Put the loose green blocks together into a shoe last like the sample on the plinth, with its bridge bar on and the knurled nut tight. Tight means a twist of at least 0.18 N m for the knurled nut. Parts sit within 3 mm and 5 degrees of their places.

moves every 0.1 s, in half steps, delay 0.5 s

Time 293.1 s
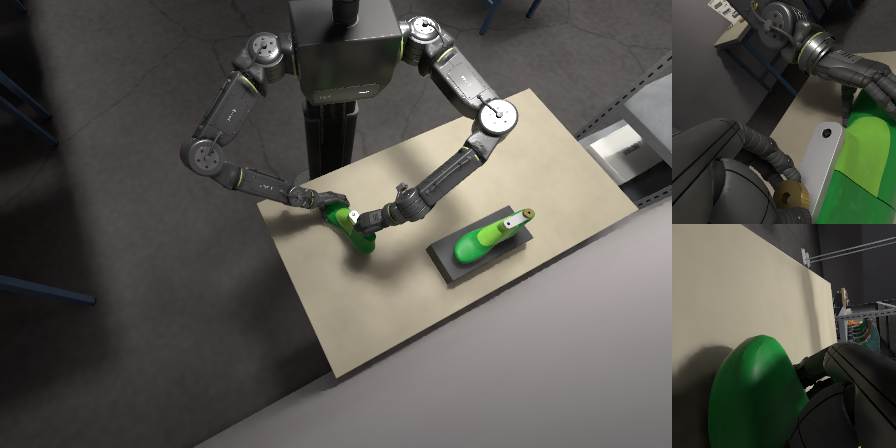C569 R511767365544582464570493571080t512491604i517589604m503587606r489583602l477582589e423681365 L535735338500600499600500508020t514477604i521446605m505443606r492464547l482465543e610667386

Rt502516504i500491503m500497501 L501498503500502500500
L501498503500510500500
Rr500497501 L501500503500516500500
Rt502513503i501493502 L500500504500514500500
Rt502511503i501495502r500498501
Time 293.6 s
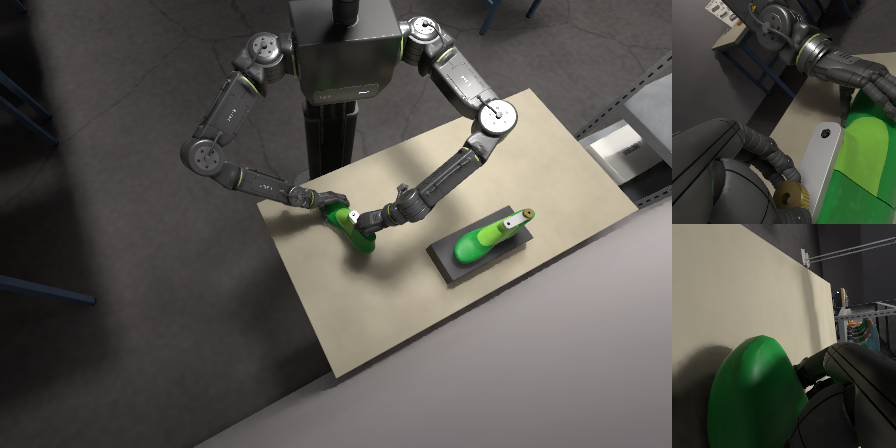C569 R511767365545582464570493571080t511490603i517589604m503586605r489582602l477582589e423681365 L535735338500600499600500507020t513478604i521447605m506443606r492464547l482465543e609668386

Rt502510502m500498500
Rt502508502i501496501r500499500 L501498503i497514495
hold
Rt502513503i501493502m500497500
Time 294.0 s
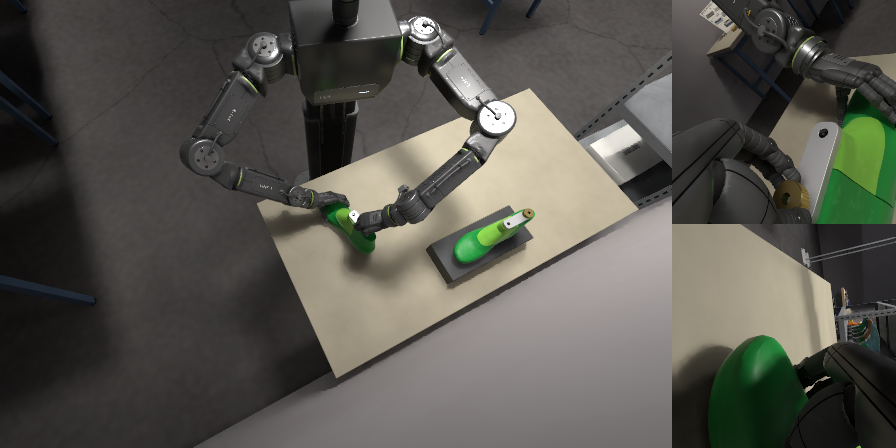C569 R511767365544582464571493571080t511491604i516588605m503586606r489582602l477582589e423681365 L535735338500600499600500501020t513478604i521447605m506443605r492464547l482465543e609668386

Rt502510503i501495502m500499500
Rt502507502i501496501m501500500 Lt499475490i499511496m499514494
Rt502506502i501497501m500501500 L500500500501504498500t499491498i500504499m500505499
Rt502510502i501494502m500499500 L501500498501506498500t500501500i500499500m500499500
Rt502516504i501490503m500496501 L501500498501504498500i499499500
Rt502521504i500488503m500495500r500498500 L503500499500492500500t499501500i499498500m500498500
Rt502517503i501491502m500496500 L503502499498456499500t499502500i499498500m500498500e513468506
Rt502515503 L503502499498420499500t498505500i500495500m500495500r500501501l500501501
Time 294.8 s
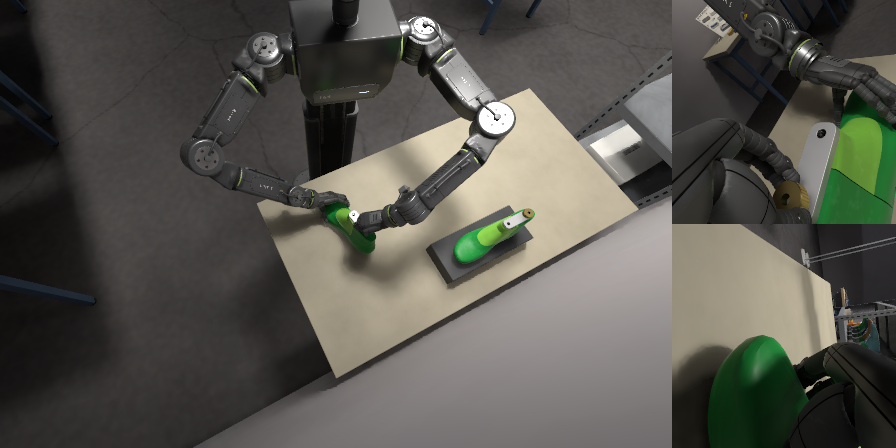C569 R511767365544582464570493571080t511491604i517589604m503586605r489582602l477582589e423681365 L535735338500600500600500500020t513478604i520447605m506443606r492464547l482465543e609669385

Rt502510503i501495502m500498501 L503498499498406499500t499507499i500491499m500492499r500501504
Rt502507502i501497501 L501496506499410502500t499505499i500492499m500495499r500501503l500502504e499428502
Rt502506501i500497501m500499500r500498500 L498494508500422504500t499502500m500499500r500501505l500501503e509480508
Rt502505502i500497501r500499500 L497496505500446504500i500499500r500501504l501502503e514516508
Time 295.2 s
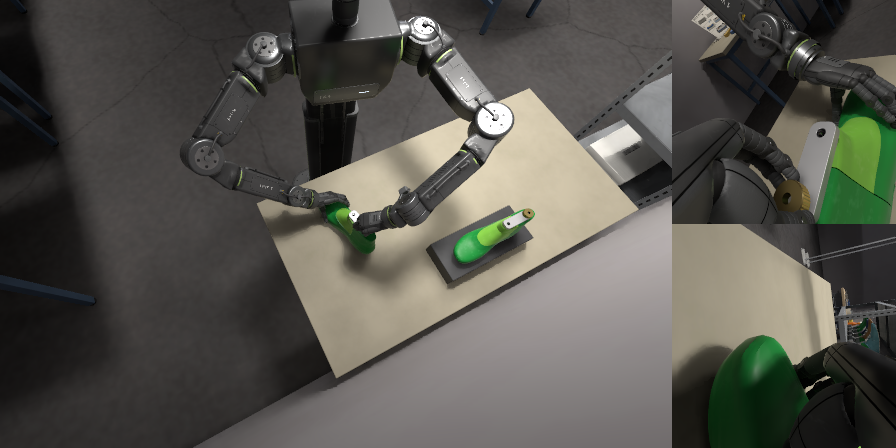C569 R511767365544582464571493570080t511492604i517587605m503586605r489582602l477582589e423681365 L535735338501600500600499501026t514480605i520443606m506441606r492464547l482465543e609668385

Rt502509502i500494502m501497500r501498500 Li500502500r500501504l501500504
Rt502507502i501495502m501498501 Li500502501
Rt501506501i501497501 Lt500497500m500503500
Rt501505501m500499500 Lt500491500i500507500m500509500l500500501
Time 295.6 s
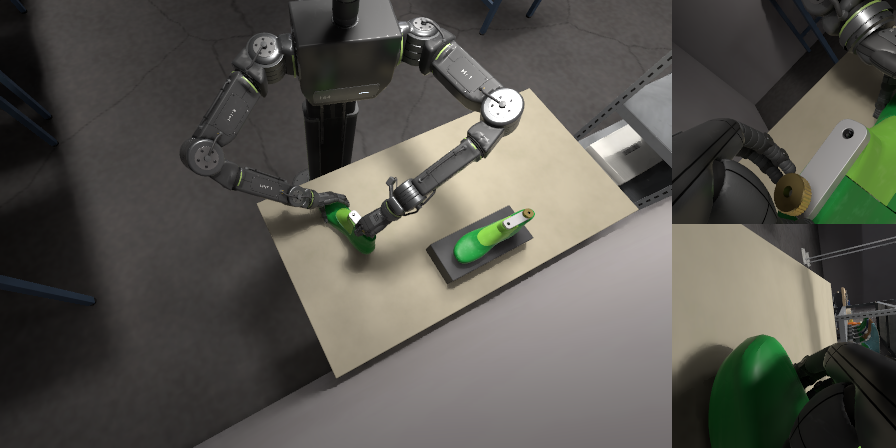C569 R511767365544582464571493571080t511491604i517588604m503587606r489583602l477582589e423681365 L536736337502600500588498547039t513486604i520435605m506434605r492465550l481466544e609656385

Rt501504501r500499500 Lt500488500i500512500m500513500
Rm500500499 Lt500489500i500513500m500512500
Rt501503501 Lt500499499i500500499m499502498
Ri500497501 Lt501486495i499503498m499507495r500500499l500500499
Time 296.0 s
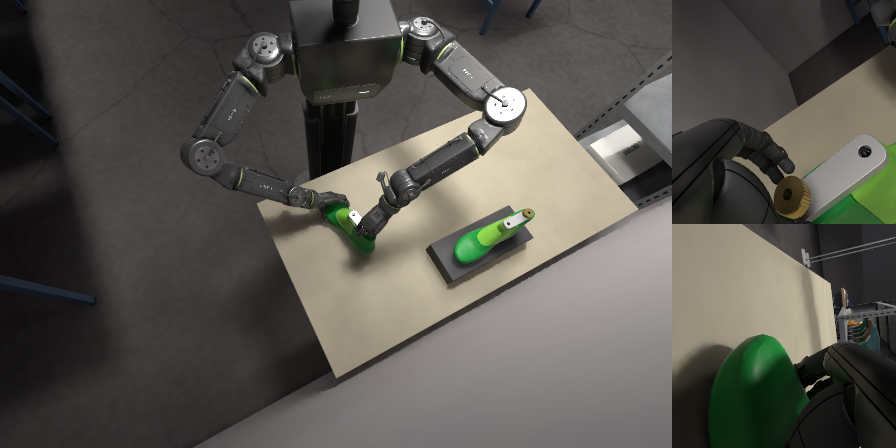C569 R511767365544582464570493571080t512491604i517589604m503587605r489582602l477582589e423681365 L535735338500600500575500566039t512486604i520435605m506435606r492466555l482467549e611658387

Lt503473489i498509496m499513493r500500497l500500498
Lt504469487i498514496m499516493l501500498
Lm499517493l501500498
Rm500501500 L502498501500508500500t503473489r500500498l501500498
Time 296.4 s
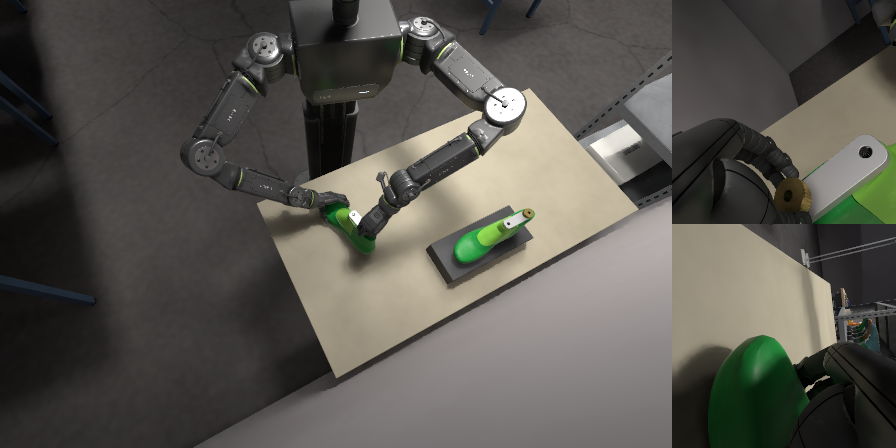C569 R511767365545582464570493571080t512491603i517589604m503587605r489582602l477582589e423681365 L535735338500600500575500566024t512479605i520443606m506442607r492466555l482467550e611658387

L502498501500516500500t502479493i498510497m500514495r500500498l500500498
Rt501503501 L500498500498522499500t501479493r500500498l500500498
L500498500498522499500t501477492i499512497m500514495r500500498l500500498
L499498502500524500500t500478492i499511497m500513495r500500498
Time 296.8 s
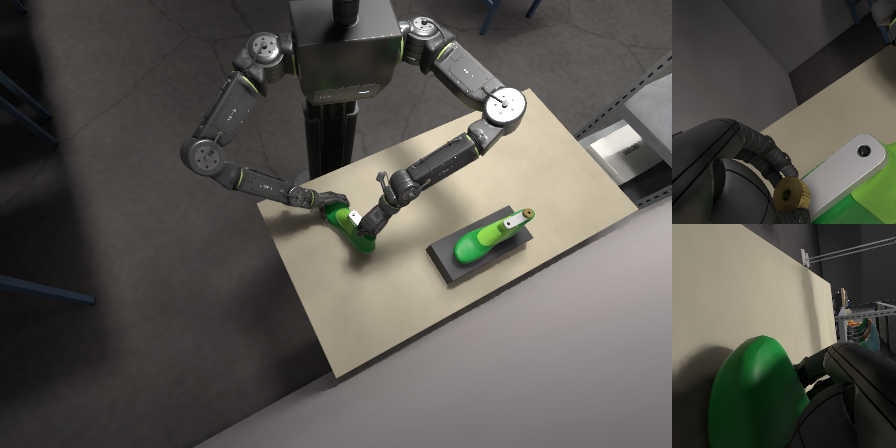C569 R511767365545582464570493571080t511490603i517589604m503587605r489582602l477582589e423681365 L535736338500600500575500566022t513477604i520443605m505442605r492466553l482467548e611658387

Ri501498501 L499498502500524500500t499478492l500499498
L498500503500524500500t498475490i498513496m500514494r499499499
L500500504500524500500t498472488i499514495m500515494
Lt498469486i499516494m500516493r500499499l500499499
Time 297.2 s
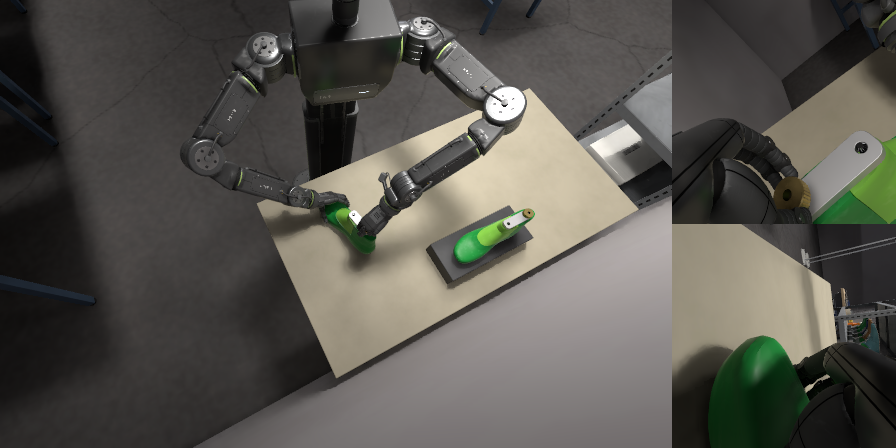C569 R511767365545582464570493571080t511490603i517589604m503588605r489582602l477582589e423681365 L535736338500600500580500560022t514477604i519443605m505442605r492467551l482467546e610657386

Lt497469486r500499499
L500498504500504500500t496470486i498515495r500499499
hold
hold
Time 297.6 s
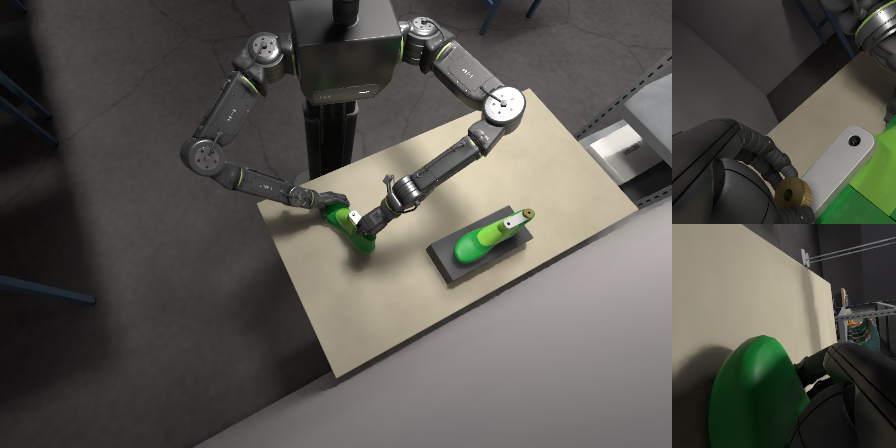C569 R511767365544582464570493571080t511490603i517589604m503588605r489582602l477582589e423681365 L535736338501600500588500548022t516477604i519443605m505443605r492466549l482466544e610657386

hold
L501500503500508500500t494470486r500499499
L501500503500516500500
hold
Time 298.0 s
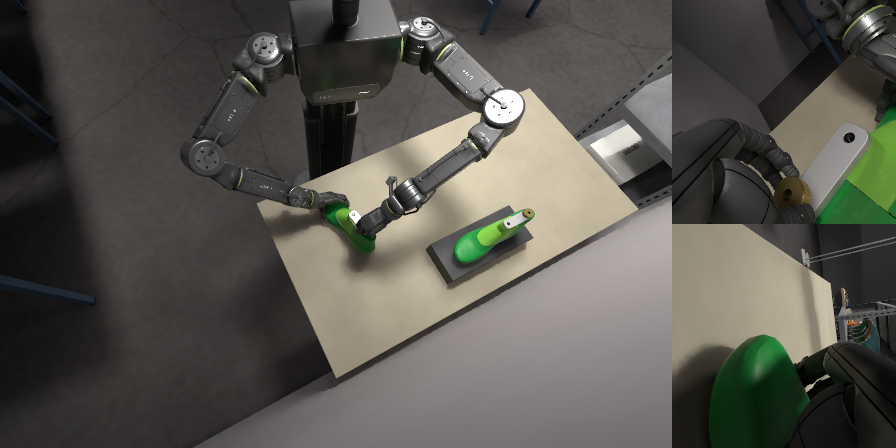C569 R511767365544582464570493571080t512490603i517589604m503588605r489583602l477582589e423681365 L535736338501600500591500542021t517477604i521444605m505443605r492465547l482465543e610659386

hold
hold
Lt493470486
hold
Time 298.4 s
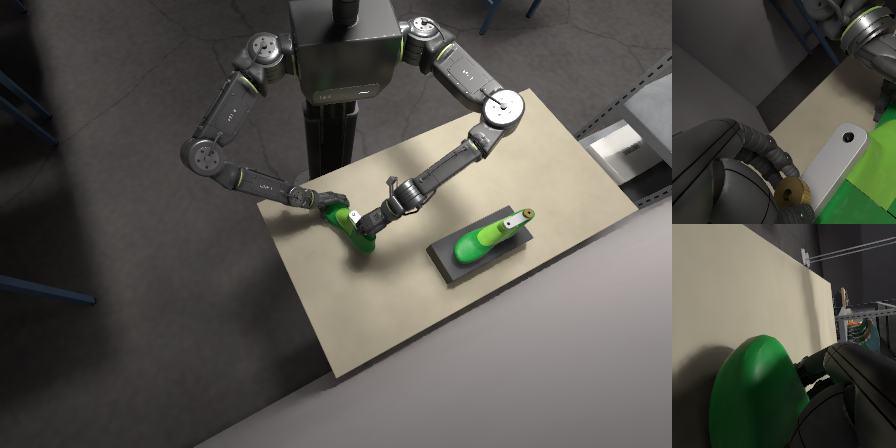C569 R511767365544582464571493571080t512490603i517589604m503588605r489583602l477582589e423681365 L535736338501600500592500540021t517477604i521444605m505443605r492465547l482465543e610659386

hold
Lt496484495i498507498m500509497
L500498504t501500500i500501500m500501500
Lt500501500i500499500m500499500
Lt500501500i500499500m500499500
Lt499501500i500498500m500498500
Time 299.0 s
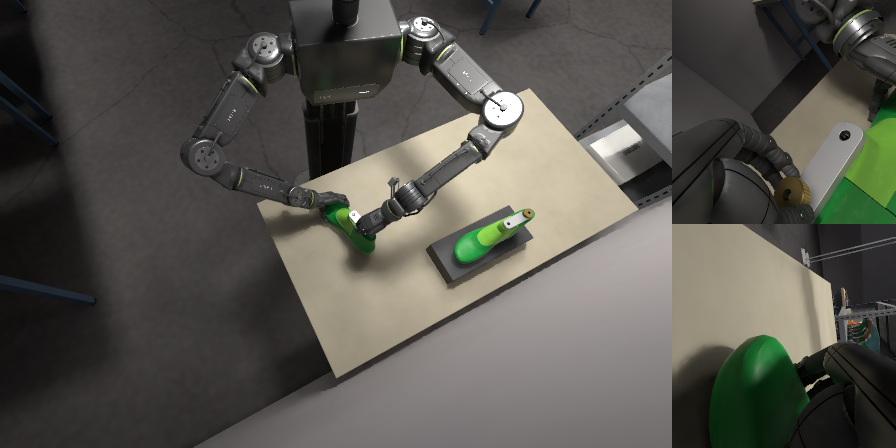C569 R511767365544582464571493571080t512490603i517589604m503588605r489583602l477582589e423681365 L535736338500600500593500536021t517477604i521444605m505443605r492464547l482465543e611661386

Lt499502500i500498500m500498500
Lt497510500i500492500m500492499r500500502l500500502
Lt497511500i499490500m500489499r500501503l500501503
Lt497508500i499493500m500493500r500502506l500502505
Lr500501503
Lt498501500l500500503
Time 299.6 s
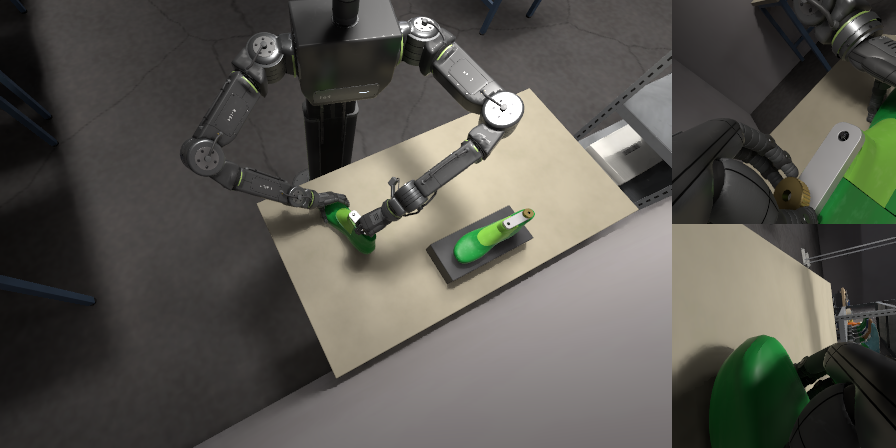C569 R511767365544582464570493571080t512490603i517589604m503588605r489583602l477582589e423681365 L535736338501600500593499536026t517479604i521441605m505440606r492464547l482465543e611661386

Lr500500502l500500501
Ll500500501
L499496502l501500501
R501500503500502500500 L500486500r500500502
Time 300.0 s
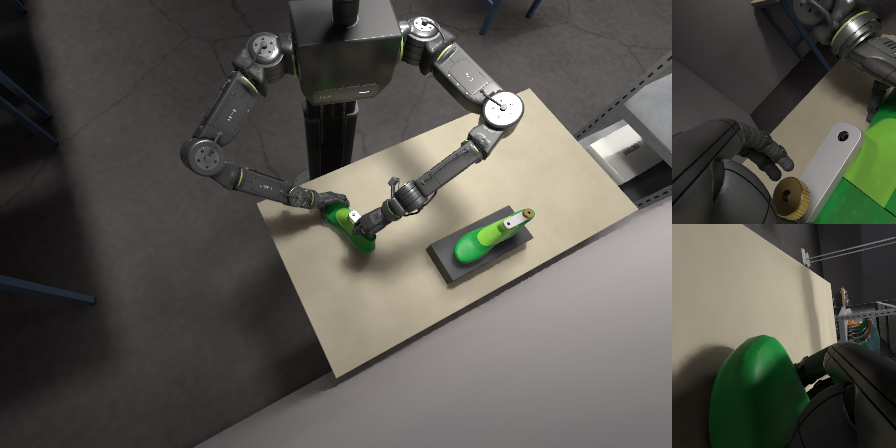C569 R511767365544582464571493571080t512490603i517589604m503588605r489583602l477582589e423681365 L535736338501600500594500535046t514489604i520432605m505431605r492466551l482467547e611661386

L500468500e500484500
R502500504500504500500 L503450507l500500501e509470508
L508434517e515460514
Rt501502500i500499500r500499500 L518428532e528458527
R502500504t500501500i500501500r500501500 L529426548e544456543
R502498504t500499500m500501500l500501500 L542430566e553462556
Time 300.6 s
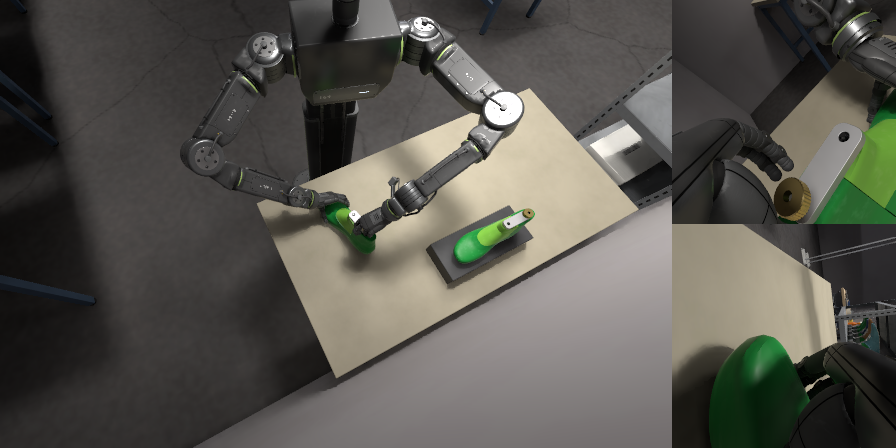C569 R511767365544582464571493570080t512490603i517589604m503588605r489583602l477582589e423681365 L535735338501600500594500535046t513490604i520432605m505431605r492466554l482467549e611661386

Rt500499500i500503499m500502500r500502500l500502499 L552434576e562466571
R497488505t500499500i500504498m500503500r500503500l500502499 L555440578e562472578
R488474512t501499499i500504497m500504499r500504500l500503499 L551448574
R475456518t501493496i500508495m500508496r500512497l500509495 L537460558
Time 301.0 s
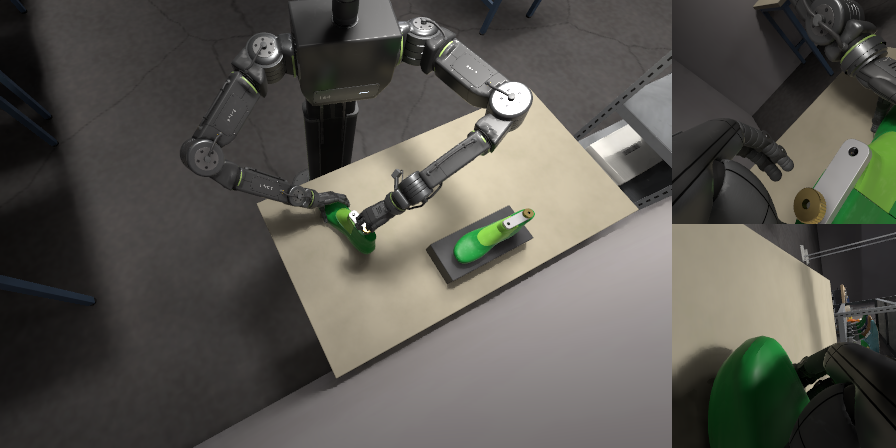C569 R511767365544582463572493569080t511489603i518589604m503588605r489582602l477582589e423681365 L537725340501600500593500536046t513490604i520432605m505431605r492466555l482467550e614654389

R462440519t501490494i500514491m500512493r500515494l500512491 L520478536
R450430516t502490493i500513491m500510493r500511495l499514489 L507490516
R443424509i500509493m500507495r500508495
R438422502t500497498i500504496m500503498r500505496
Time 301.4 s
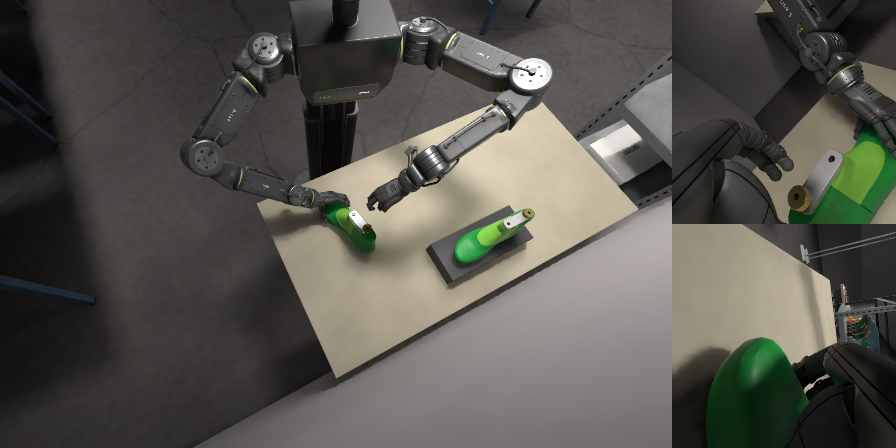C569 R511766365544582463572493569080t511487602i517591604m503590605r489585602l477584588e422680365 L546712353500600499593500536046t513490604i520432605m505431605r492466555l482467550e626647404

R436420494t500499499i500500499e441426551
R438424490t499500500e428450571 L501500503
R442434491e429478581
R454450495e443490570
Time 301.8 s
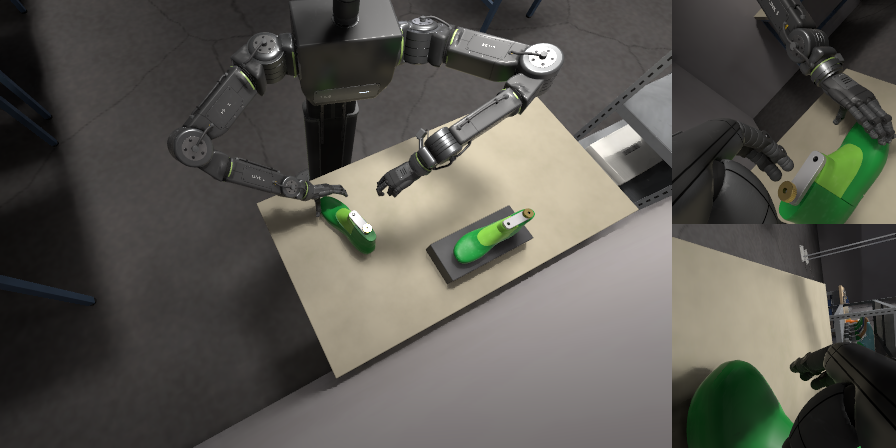C569 R504756368544582463572493569080t513476596i517602597m503602598r489600596l476598578e414669368 L550708359500600500593500536046t513490604i520432605m505431605r492466555l482467550e629646409

R472472497
hold
hold
hold
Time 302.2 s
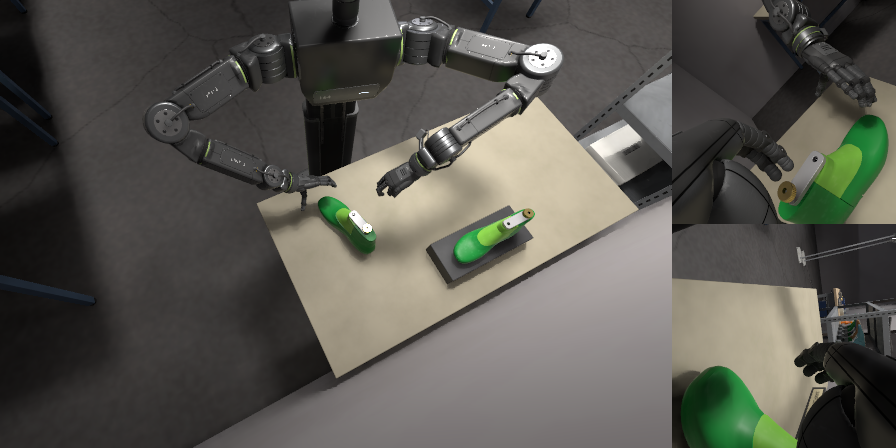C569 R495744367545581463572492569080t513475595i517603595m503604597r489604593l476600576e405660376 L550708358500600500593500535046t513490604i520432605m505431605r492466555l482467550e629646409

R501498503
hold
hold
hold
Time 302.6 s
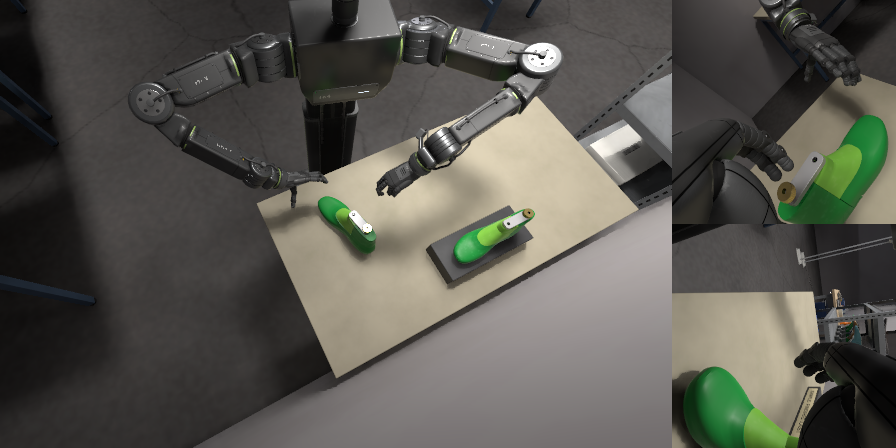C569 R489737367544582463572493569080t513475595i517603595m503604597r489604593l476600576e398658385 L549708359501600500593499535046t513490604i520432605m505431605r492466555l482467550e629646409

hold
hold
hold
hold
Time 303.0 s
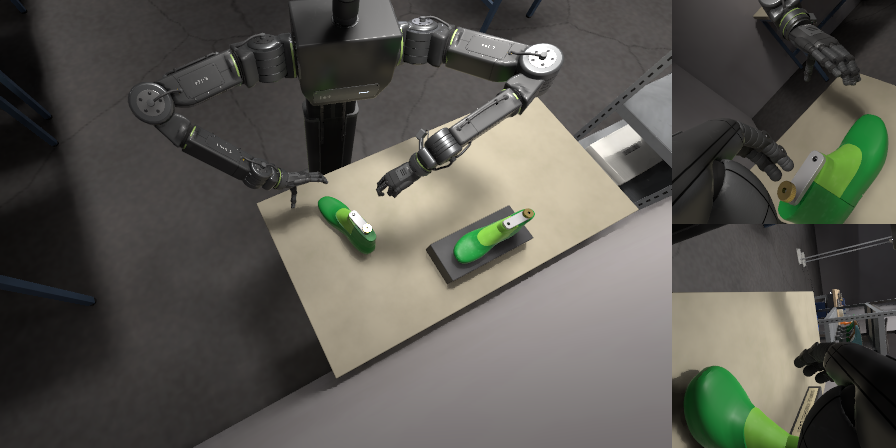C569 R489737366544582463572493569080t513475595i517603595m503604597r489604593l476600576e398658385 L550708358501600500594500535046t513490604i520432605m505431605r492466555l482467550e629646409

hold
hold
hold
hold
